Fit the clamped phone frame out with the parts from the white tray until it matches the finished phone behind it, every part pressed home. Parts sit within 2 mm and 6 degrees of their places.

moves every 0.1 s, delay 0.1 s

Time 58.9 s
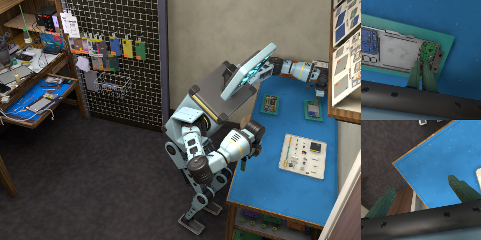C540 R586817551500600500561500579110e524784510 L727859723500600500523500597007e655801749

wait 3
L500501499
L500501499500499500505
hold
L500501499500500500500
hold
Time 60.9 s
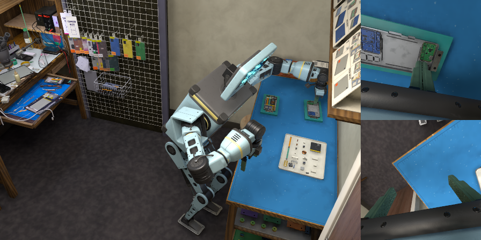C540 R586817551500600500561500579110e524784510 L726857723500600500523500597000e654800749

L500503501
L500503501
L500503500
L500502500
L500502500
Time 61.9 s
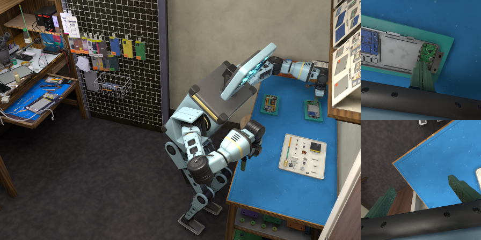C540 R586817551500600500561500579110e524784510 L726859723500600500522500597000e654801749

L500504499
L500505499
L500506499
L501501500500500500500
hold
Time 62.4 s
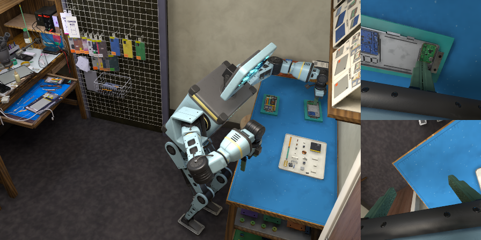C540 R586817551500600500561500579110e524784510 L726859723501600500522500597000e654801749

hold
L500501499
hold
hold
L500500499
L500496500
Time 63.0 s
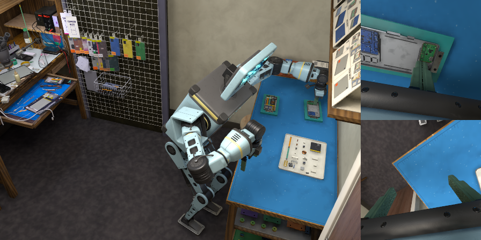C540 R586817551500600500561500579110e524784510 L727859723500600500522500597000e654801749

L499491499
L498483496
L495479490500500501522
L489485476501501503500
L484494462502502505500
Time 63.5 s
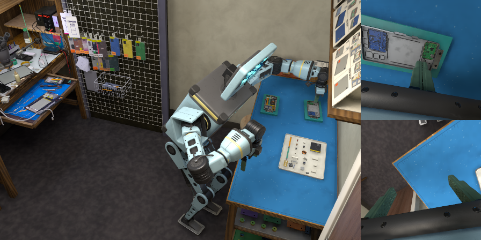C540 R586817551500600500561500579110e524784510 L725852721500600500522500597005e654800749

L482499456502502507500
L482501454502502507500
L482500453502502507500
L483499453502503507500
L483500454502503507500e517506473
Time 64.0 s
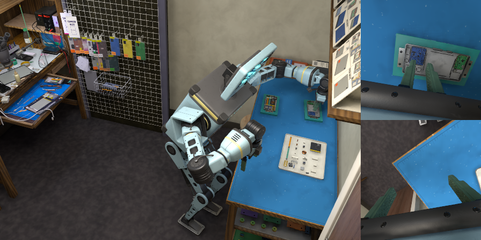C540 R586817551500600500561500579110e524784510 L717851698489599504526499597022e661803741

L482503454502502507500
L481503455502502507500
L481502454502502507500
L481500455502502507500e514504467
L481501456502503507500e513497467
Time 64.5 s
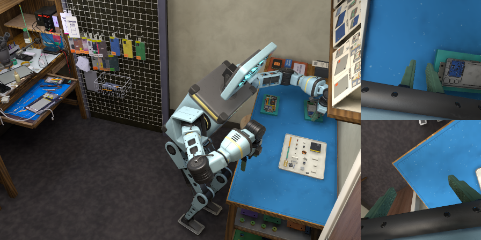C540 R586817551500600500561500579110e524783510 L707852673477597509530499595022e669808726

L482500457502503507500e512491467
L482499457502502507500e511488465
L481498455502502506500e509488462
L480498452502502506500e507489458
L480499452502502507500e505489455
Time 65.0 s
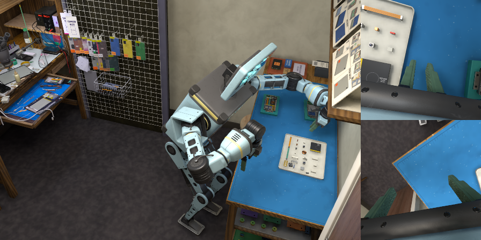C540 R586817551500600500561500579110e524783510 L697851649465593514535499594022e676803707

L482500454502502507500
L484499455502502507500e500495453
L484500456502502506500
L485502454501501503500e493498452
L484506451
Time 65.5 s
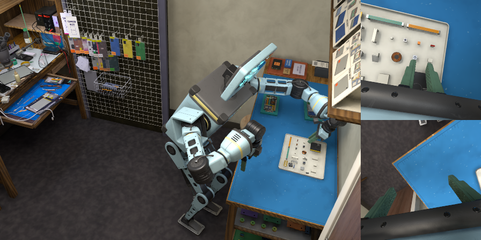C540 R586817551500600500561500579110e524784510 L688851624455587520539499592022e677800682

L487512452
L489517458500500500500
L490519471
L491520484
L493515494
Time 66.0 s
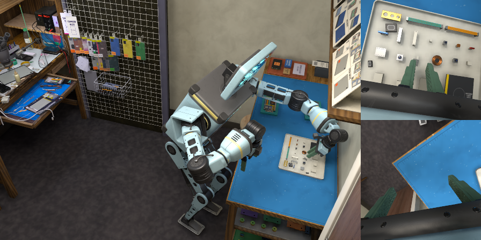C540 R586817550500600500561500579110e524783510 L681857602453586520539500592022e670804658

L495508499
L497503501
L498501501
L498501501
hold
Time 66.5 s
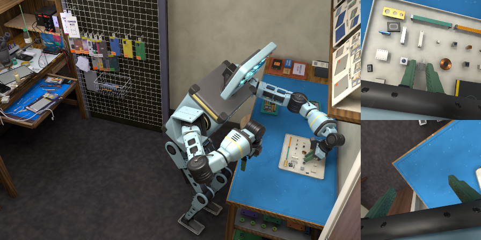C540 R586817551500600500561500579110e524783510 L679862600454586520539500592022e669806658

hold
hold
L501499501
hold
L500500501
hold
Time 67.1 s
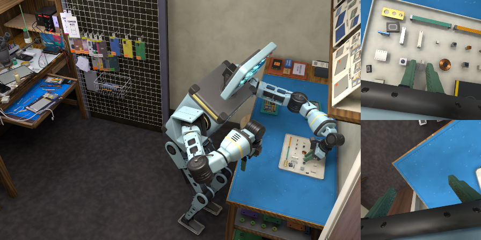C540 R586817551500600500561500579110e524783510 L679862601454586520539500592022e670806658

hold
hold
L500501500
L500502500
hold
hold
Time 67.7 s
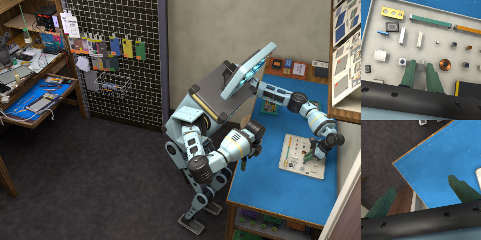C540 R586817551500600500561500579110e524783510 L679862601454586520539500592022e670806659

hold
L500500500500500500497
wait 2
L500500500500500500497
hold
L500500500500500500497
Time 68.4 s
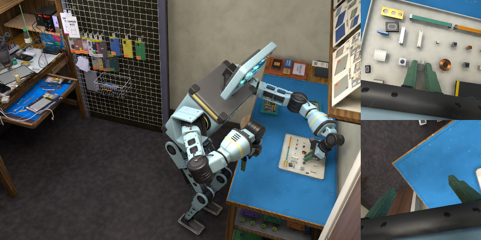C540 R586817551500600500561500579110e524783510 L679862601454586520539500592016e670806659

hold
L500500500500500500497
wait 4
L500497500
L500493500
L500487500e502491500
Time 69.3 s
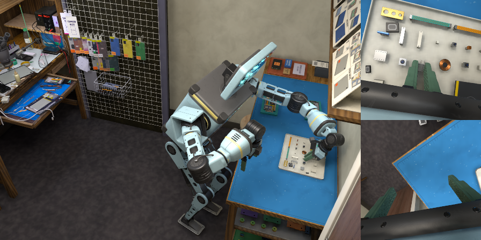C540 R586817551500600500561500579110e524783510 L679862601454586520539500592014e670806659

L500482501500501500500
L503479508499504500500
L506480517498507499500
L510488525496510498500
L511496530495514498500
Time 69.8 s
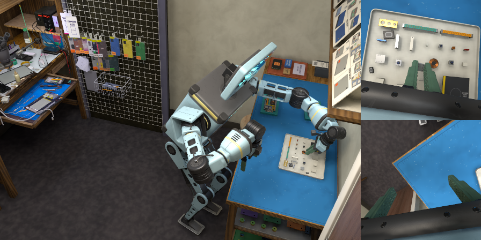C540 R586817551500600500561500579110e524783510 L680852606456588521546501589014e672801663

L513500532494515498500e510494533
L515500532494515497500
L515500534494515497500
L515500534495515497500
L517501535495515497500
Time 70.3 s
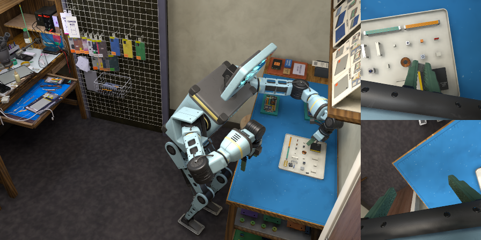C540 R586817551500600500561500579110e524784510 L687852623467592522569507572014e677798681

L517501534495515498500
L516500535494516498500
L514500535494516497500e498496536
L513499533495515497500
L514499532495515497500
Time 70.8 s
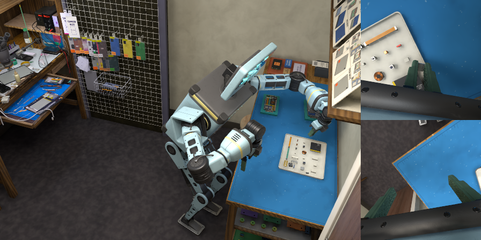C540 R586817551500600500561500579110e524784510 L696852642478596520587510549014e677798700

L514501531495515497500
L515499531494515497500
L514500532494515498500
L514500532495515498500
L513501532495515497500
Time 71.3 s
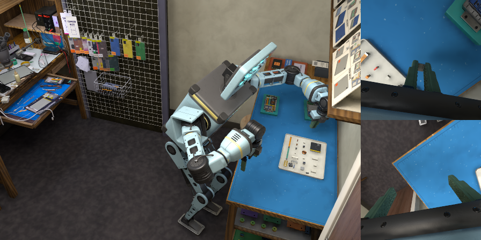C540 R586817551500600500561500579110e524783510 L703852659488598514597509522014e673798717

L513501533494515497500
L513502533494515497500
L513501532494515497500
L513501531495515497500
L514500531495514497500
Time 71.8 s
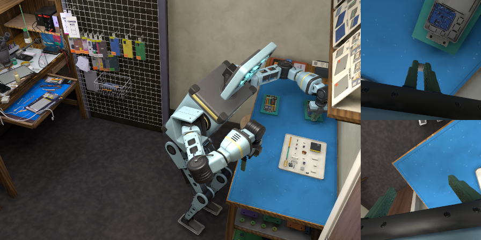C540 R586817551500600500561500579110e524783510 L710853677497600505600504493014e666798734

L514500531496511498500
L513501532497508499500
L511502532498504499500
L509503530
L506508521
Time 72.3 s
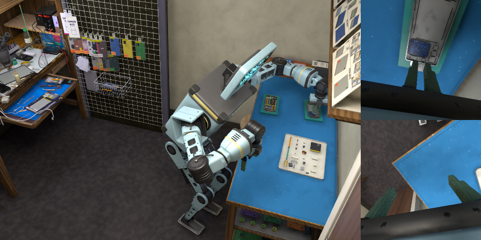C540 R586817551500600500561500579110e524783510 L716853694500600500597500477014e659798744

L504514511
L503512504
L502507501
L501504500
L500503500
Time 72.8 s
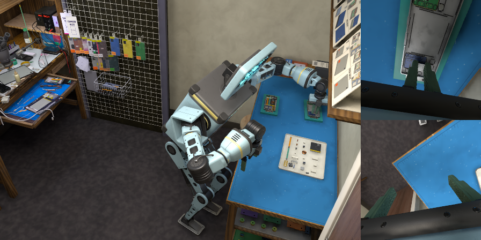C540 R586817551500600500561500579110e524783510 L718858698500600500597500478014e657799746

hold
hold
hold
L499500499500501500500
L499501498
hold
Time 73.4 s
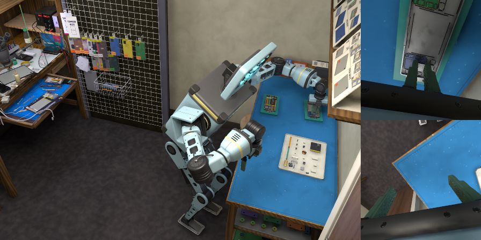C540 R586817551500600500561500579110e524783510 L718859698500600500597500477014e657799746

hold
hold
L500500499500499500500
hold
L499500500500499500500
hold
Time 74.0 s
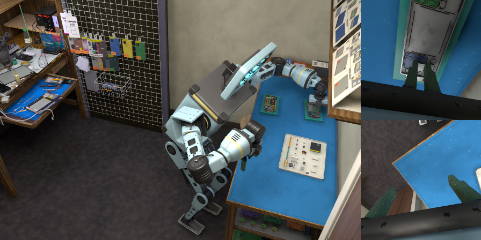C540 R586817551500600500561500579110e524783510 L718859697500600500597500478014e658799745

L500499500
hold
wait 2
L500501501
hold
hold
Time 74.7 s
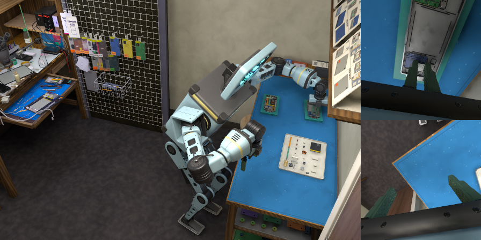C540 R586817551500600500561500579110e524783510 L718859698500600500598500478014e657799745

hold
L500500500500500500505
hold
hold
hold
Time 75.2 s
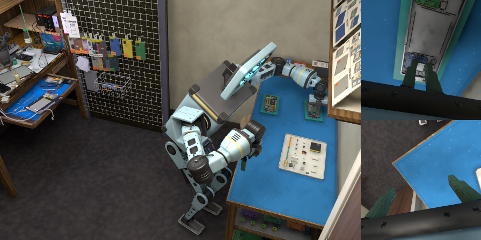C540 R586817551500600500561500579110e524783510 L718859698500600500598500478019e657799746

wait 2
L500498500
L500496500
L500496499500500500492
L500498498
L499500497
hold
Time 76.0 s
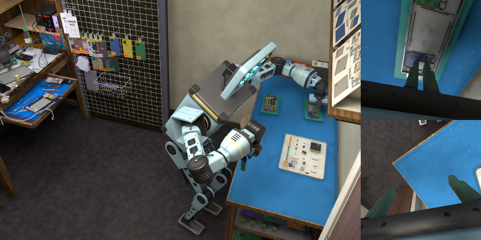C540 R586817551500600500561500579110e524783510 L718858697500600500598500478011e657799745

L500500500
L500500500500500500490
L500500500
hold
hold
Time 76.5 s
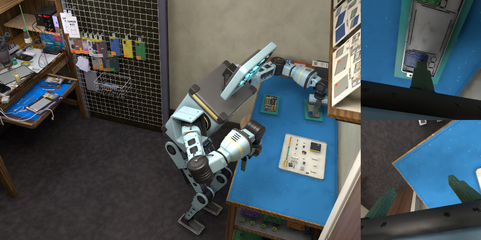C540 R586817551500600500561500579110e524783510 L718858697500600500598500478000e658799745

L499501500
L499502500
L500503499
hold
L501502500
hold
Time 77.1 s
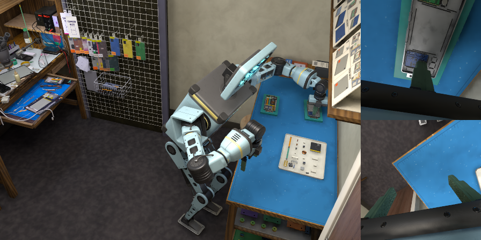C540 R586817551500600500561500579110e524783510 L717859697500600500598500478000e658799745

L500502500
L500503500
hold
L500504500
hold
L500505500
L499505500
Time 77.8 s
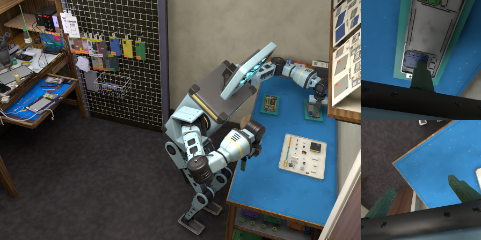C540 R586817551500600500561500579110e524783510 L718859697500600500598500478000e658799745

L501501500
L500501500
hold
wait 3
L499498501
L499493501
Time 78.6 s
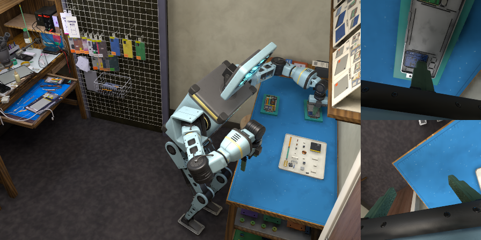C540 R586817551500600500561500579110e524783510 L718859697500600500598500478000e658799745

L498486499
L497481494500499500530
L493485483500494500500
L488491471500489500500
L486497465500486500500
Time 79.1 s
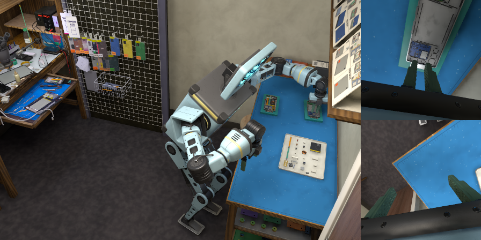C540 R586817551500600500561500579110e524783510 L715852692500600500599500484023e658799745

L485500463500484500500
L485500463500483501500
L485500463500483501500
L484500462500484500500
L483501462500484500500e512499480
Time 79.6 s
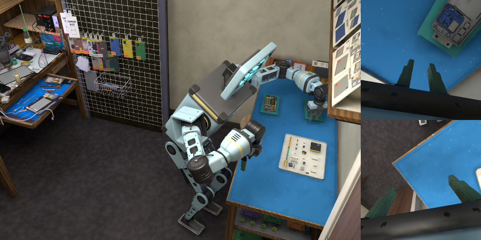C540 R586817551500600500561500579110e524783510 L707851672500600500599500514030e664800737

L483501462500483500500
L483500462500483500500
L483499462499483500500
L482499463499483500500
L482499463500484500500
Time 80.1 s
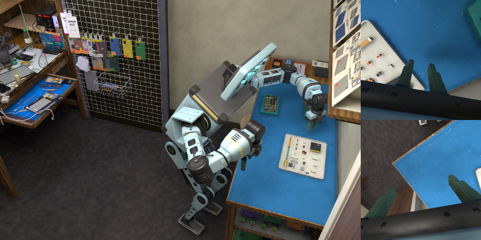C540 R586817551500600500561500579110e524784510 L698851651500600500590500544030e670800725

L481500463500484500500
L482500463500483500500e508499471
L484501464500483501500
L485501464499483500500
L484502465499483500500
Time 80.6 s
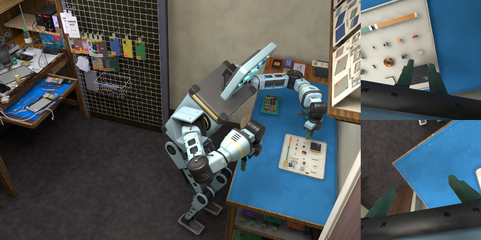C540 R586817551500600500561500579110e524783510 L689851632500600501572500569030e675800709

L484501464500484500500
L484501463500484500500e502499465
L483501463500483500500
L482500463499484500500
L482501463499486500500
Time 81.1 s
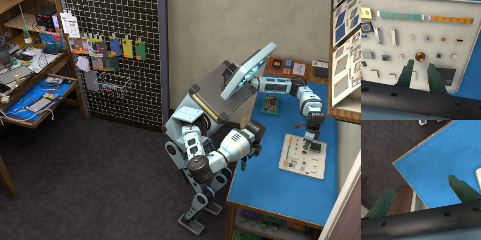C540 R586817551500600500561500579110e524783510 L680852612500600501547500588030e677801690

L483501463500489500500
L484502462500493500500
L485504462e491499463
L487507463
L490509465
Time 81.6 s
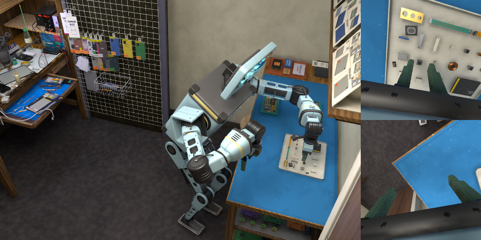C540 R586817551500600500561500579110e524783510 L672853591500600500534500594030e674802670

L493514475
L496515485
L498513495
L499509500
L500505501
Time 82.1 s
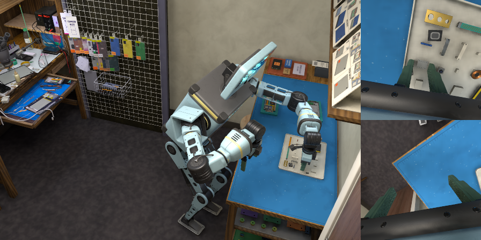C540 R586817551500600500561500579110e524783510 L669860582500600500535500594030e670805659

L501503500
hold
hold
hold
L501502501
L501503501
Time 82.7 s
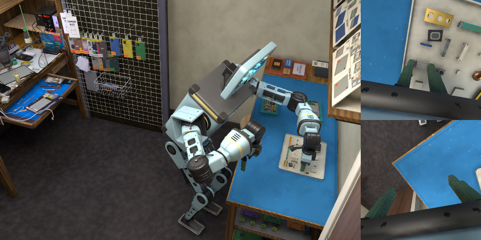C540 R586817551500600500561500579110e524783510 L669861582500600500535500594030e670806659

L501503501
hold
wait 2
L500500500500500500497
hold
hold
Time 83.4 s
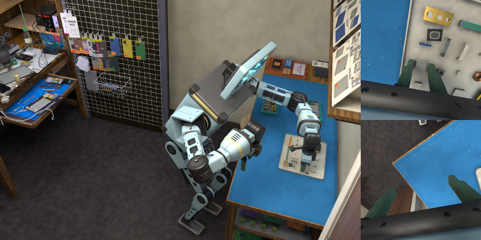C540 R586817551500600500561500579110e524783510 L670862582500600500535500594030e670807660

L500500500500500500497
hold
L500500500500500500497
hold
L500500500500500500497
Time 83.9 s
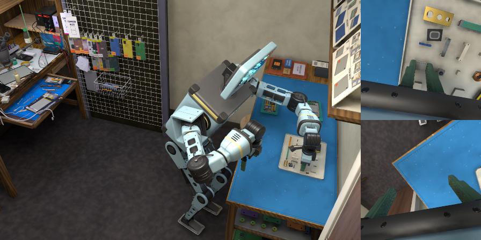C540 R586817551500600500561500579110e524783510 L670862582500600500535500594022e670807660

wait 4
L500496500
L500490501
L501481502
L503476506e504485506
L509482521
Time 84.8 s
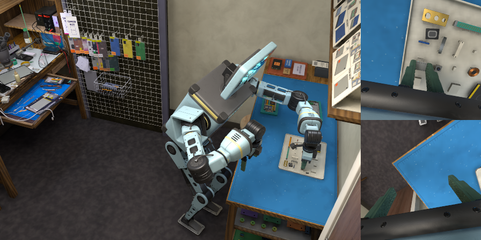C540 R586817551500600500561500579110e524783510 L670856583500600500535500594022e670805660

L514491536500499500500
L517496546
L517498550500498500500
L516499549501498500500e508498548
L516500548501498500500
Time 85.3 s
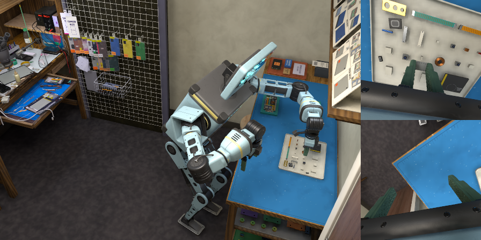C540 R586817551500600500561500579110e524783510 L678852605500600499532500595022e676802679

L517501547
L518501546500498501500
L518501545500498501500
L517500545501498500500e494496542
L517499546501498500500
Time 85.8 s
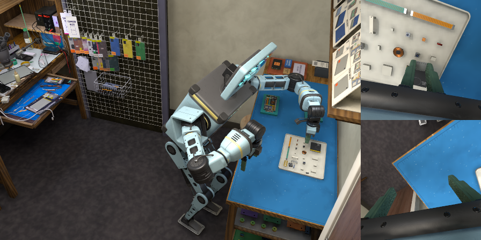C540 R586817551500600500561500579110e524783510 L686853630500600500529500596022e676802704

L518499547
L519500548500498500500
L519499548
L520499547501498500500
L521499546501498500500
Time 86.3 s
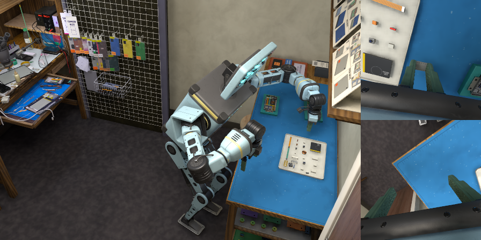C540 R586817551500600500561500579110e524783510 L696852655500600500527500596022e670801726

L520500546500498500500
L518502546500498500500
L516501546
L515500544501499500500
L516499544
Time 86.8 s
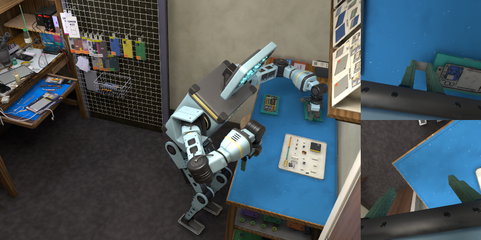C540 R586817551500600500561500579110e524783510 L706852680500600500523500597022e661800741

L516501543
L513507534
L509513522
L505514511
L502510504
